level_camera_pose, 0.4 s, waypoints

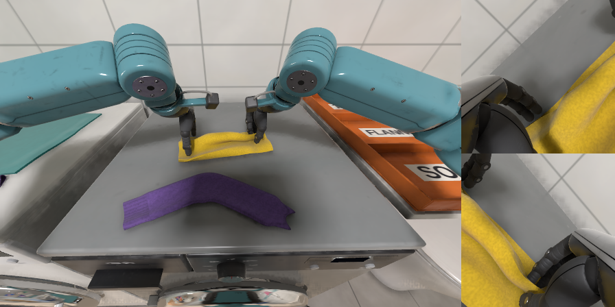R 68 239 359, -1 100 2, -28 -2 96, 13, tips 16 33 124, 21 60 125, 4 61 125. L -109 239 337, 0 100 -1, 11 -1 -99, 71, tips 15 -4 125, 21 -90 125, 4 -90 125. Base. Head 0 40. Camera 259, 0 64 76, 100 0 0
R517560340499600502472498596013t500500500i500500500m500500500 L473560334500600499511499401071t500500500i500500500m500500500 B500500500 E500500

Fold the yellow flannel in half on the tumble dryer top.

R516561342499600502472498596058t499475500i500522500m500521500 L473560334500600500511500401071t499500500m500499500 E501500
